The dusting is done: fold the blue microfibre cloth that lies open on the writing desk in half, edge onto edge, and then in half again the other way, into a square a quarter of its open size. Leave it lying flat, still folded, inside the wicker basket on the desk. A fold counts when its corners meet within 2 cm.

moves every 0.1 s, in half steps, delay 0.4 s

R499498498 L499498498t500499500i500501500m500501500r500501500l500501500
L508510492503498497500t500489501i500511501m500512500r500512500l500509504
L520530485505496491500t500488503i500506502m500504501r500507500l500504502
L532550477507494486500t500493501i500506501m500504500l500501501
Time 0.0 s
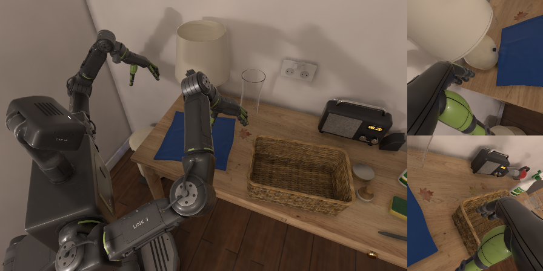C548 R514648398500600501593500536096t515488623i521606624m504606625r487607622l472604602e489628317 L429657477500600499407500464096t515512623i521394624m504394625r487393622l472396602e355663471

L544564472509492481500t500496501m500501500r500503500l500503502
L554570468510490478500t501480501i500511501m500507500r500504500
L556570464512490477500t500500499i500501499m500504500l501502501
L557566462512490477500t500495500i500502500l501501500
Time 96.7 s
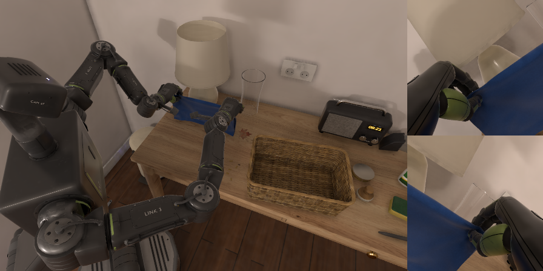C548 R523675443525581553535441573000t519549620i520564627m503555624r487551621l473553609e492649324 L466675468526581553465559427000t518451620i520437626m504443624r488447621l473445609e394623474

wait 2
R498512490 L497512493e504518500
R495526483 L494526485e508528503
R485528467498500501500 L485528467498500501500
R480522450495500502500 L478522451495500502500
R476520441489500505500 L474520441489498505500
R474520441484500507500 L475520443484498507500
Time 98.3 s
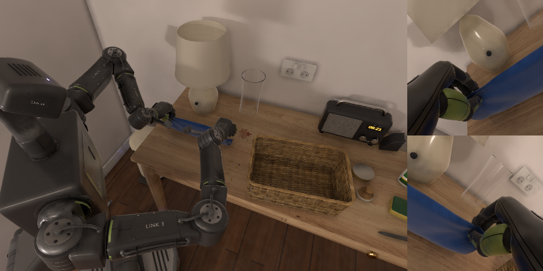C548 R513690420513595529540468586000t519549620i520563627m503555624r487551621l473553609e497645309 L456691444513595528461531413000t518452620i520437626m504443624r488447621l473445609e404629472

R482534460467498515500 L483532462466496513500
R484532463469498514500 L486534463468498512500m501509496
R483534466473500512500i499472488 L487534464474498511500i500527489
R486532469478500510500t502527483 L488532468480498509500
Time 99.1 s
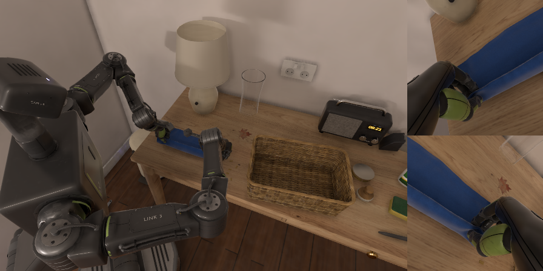C548 R506706402493599485541516590000t520548620i524563627m503554624r487551621l473553609e497641312 L449706427494599485464484408000t517452621i518438626m504444624r488447621l473445609e402636472

R497498499 Lt504471482i502528489
Li502528488
hold
hold
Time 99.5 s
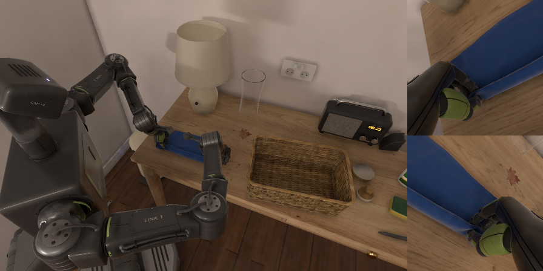C548 R505709400492598483541519589000t521548620i524562627m503553624r487551621l473553609e497642312 L448709425493598482465481408000t517452621i518438626m504444624r488448621l473446609e403636472

Li501528488
hold
Lm501510495
Lr500501500l500501500
hold
Rt499524486i495475490m501495497r500501501l500501501 Lt500474484i497525489m500507496r500499501l499499500
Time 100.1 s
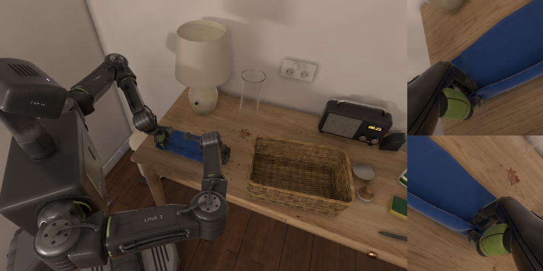C548 R505709400492598483541519589000t521548620i524562627m503553624r487551621l473553609e497642312 L448709425493598482465481408000t520452621i522438627m504444624r488448621l473446609e403636472

R498498496498500501500t497506496i496488495m501504500r500510501l499509501 L498498496t497492495i497512495m500497499r499491501l498491501
Rt496482503i499504498m500515501r500515500l499518501 L498498496498500501500t496517502i500495498m500485501r500485500l499486501
R499498494498500501500t496471504i502511499m500520502r500518500l500519500 L498498495t497528504i503489499m500482502r500482500l500483500
R498496495t495468504i501513499m500519501r500511499l501510500 L498496495498500501500t496531503i502487499m500482501r501489500
R498492495498500501500t498481502i500509501m500510501r500509500l501507499 L497494493t498519501i501491500m500492500r500491500l501490499
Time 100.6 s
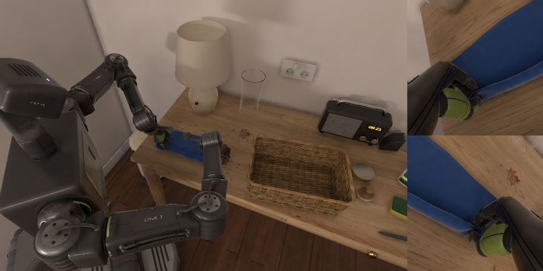C548 R504709400492598482541520589000t519548620i519563626m504553623r487554622l472556610e497642312 L448709424493598482465481408000t518452621i517437626m504445624r488446622l472444610e403636472

R498490495t500494500m500503500 L498490495498500501500t500506500
R498486495498500501500t500501500 L498488495496500502500t500499500m500501500
R498476495t500493500i500508500m500508500r500511500l500511500 L498476496496504500500t500505500i500494500m500494500r500492500l501492500
R498456495t500480500i500520499m500521500r500518501l500518498 L502458499496508500500r500492500
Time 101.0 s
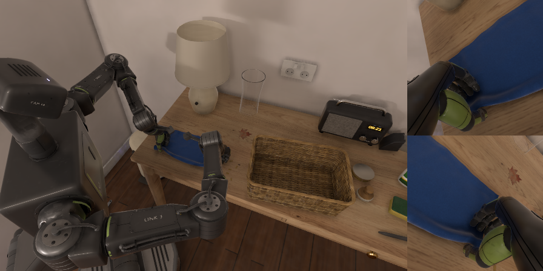C548 R504708399491598481541521589042t515518624i521575625m504575625r487571621l472573610e497641312 L448709424493598481465479409042t515482624i521425625m504425625r488429622l472427610e403636472

R495440489t500478500i500522499m500522500r500518500l500518497 L507448501496514500500l500494500
R495432485502502499500r500515499 L512448501496524500500
R494436476502504499500l500506498 L517458504496532500500
R495446469504508498500i500501500 L525472507497534499500
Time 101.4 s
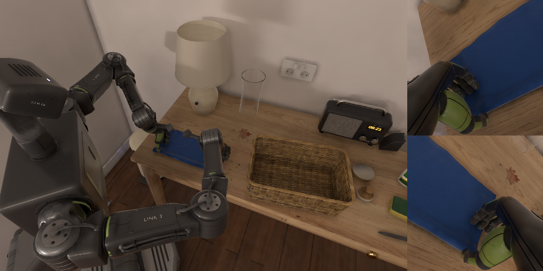C548 R504703398491598480541522589059t515510625i521584626m504584625r487584622l472586609e497638311 L448704423492597478462477410050t515486624i521421625m504421625r488420622l473418610e400634473

R496458462504508498500 L529484507498534496500
R498466455503508497500 L531488506498534496500
R499468452505508496500 L533490510498536496500e487490501
R499472448505508498500 L534490509498536496500
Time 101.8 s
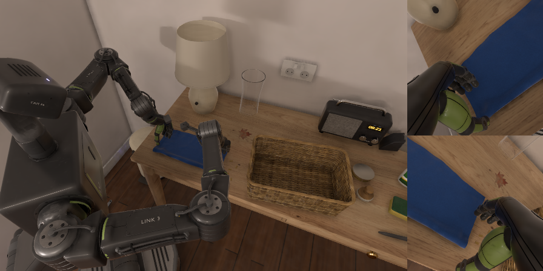C548 R503690394491598482544520588089t515495624i521598625m504598625r487598621l472598606e498631305 L452695425487597478444474421054t515488624i521419625m504419625r487418622l472416610e395630474

R501476447505508498500 L534490507500534496500
R501480447503508497500 L533494505501534497500
R502482449503508497500 L531496506498536496500
R502482451504508498500 L528496505498536496500
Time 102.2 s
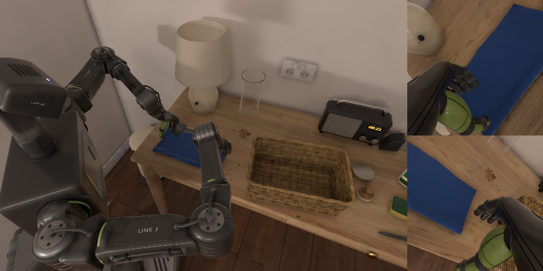C548 R503683383493599487550515585089t515495624i521598625m504598625r487598621l472599605e499627294 L460693427483597481423475442054t515488624i521419625m504419625r487418622l472416610e392629474

R503484453504508498500 L525496502501534493500
R501486454504508498500 L522498499502532490500
R502488455503508497500 L519500498503532488500
R505488456503506497500 L519502498502532486500
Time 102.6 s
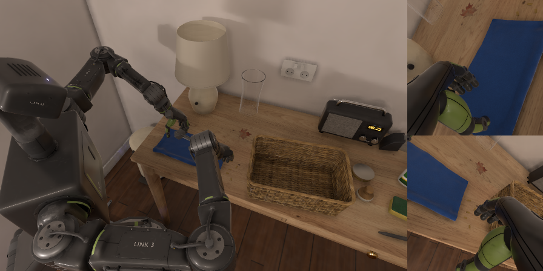C548 R503680373494599490556512582089t515495624i521598625m504598625r487598621l472599605e498626282 L466693429480597486410476464054t515488624i521419625m504419625r487418622l472416610e392629474

R505488456504506498500 L520504496502532486500
R505490456505506498500 L519506494502532486500
R505490456505506496500 L518506492502532486500
R505490456504508498500 L518508492502532486500e500500500
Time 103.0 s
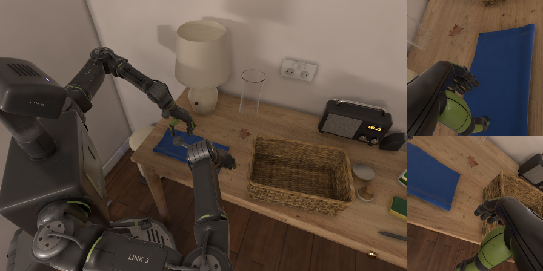C548 R505677363496600493560508579089t515495624i521598625m504598625r487598621l472599605e496625272 L471693429486599492402485487054t515488624i521419625m504419625r487418622l472416610e391630475

R505490456504508498500 L517510488501532487500
R507492457503506497500 L519510487501532487500
R507496457503506497500 L517512488503532488500
R506496460504506498500 L515512489503530488500
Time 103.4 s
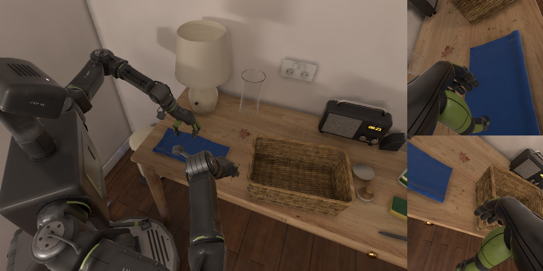C548 R506675354497600497565504576089t515495624i521598625m504598625r487598621l472599605e492626262 L476695428495600496401495511054t515488624i521419625m504419625r487418622l472416610e391631475

R505496467504506498500 L510510489502524490500
R503496477 L505508491501518493500
R502498486500502500500 L502504495500510496500
L501500497499504498500
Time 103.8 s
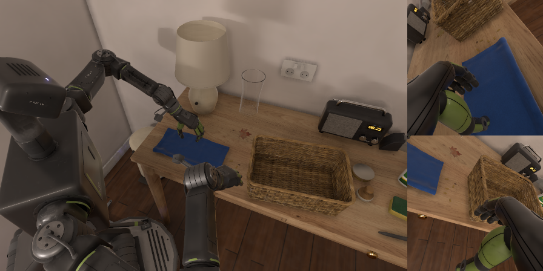C548 R508675347499600499568501574089t515495624i521598625m504598625r487598621l472599605e487627252 L480698425502600498405502532054t515488624i521419625m504419625r487418622l472416610e393633474

hold
hold
L497498499
hold
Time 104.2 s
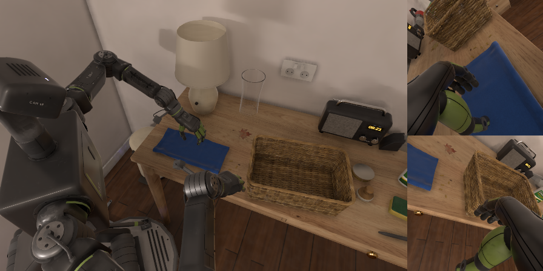C548 R508675343500600500569500572089t515495624i521598625m504598625r487598621l472599605e485628249 L481700424505600498409505540054t515488624i521419625m504419625r487418622l472416610e393634474

hold
L497500499
hold
L497498499
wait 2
R502490504501508497500i500501500m500501500r500501500l500501500
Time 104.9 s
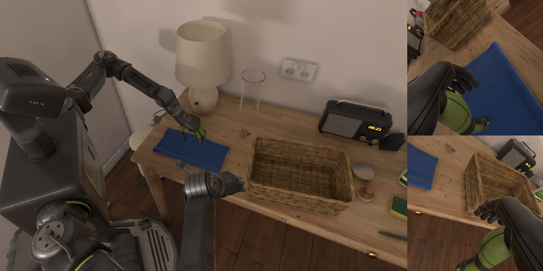C548 R508675343500600500569500572089t515495624i521598625m504598625r487598621l472599605e485628249 L481700424505600498409505540054t515488624i521419625m504419625r487418622l472416610e393634474

R505478511501518497500
R511470519501526497500r500501500
R516470526501530497500e521472543
R520474531501532497500
R524478535501532497500
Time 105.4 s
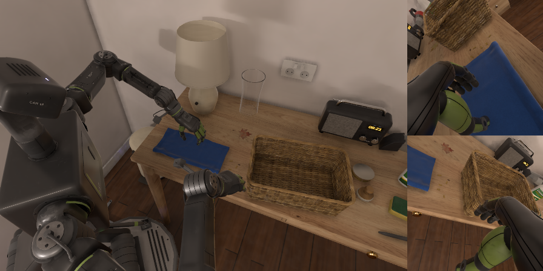C548 R509672345501600500575499566090t515495624i521599625m504599625r487599621l472599605e486627251 L481700424505600498409505540054t515488624i521419625m504419625r487418622l472416610e393634474

R526482539501532497500
R527486543501534497500
R531490545501534497500
R534492548500532496500
